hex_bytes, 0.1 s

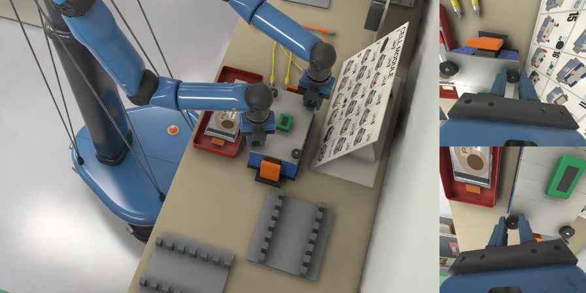R 80 1555 879, 0 100 0, 100 0 7, 26. L 253 1557 1010, 0 100 0, 93 0 -37, 28. Base. Camera 1677, -1 87 48, 100 2 0

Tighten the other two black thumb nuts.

80080080080180AAA6FFF8018008007FC7F5AA6FFF800800800
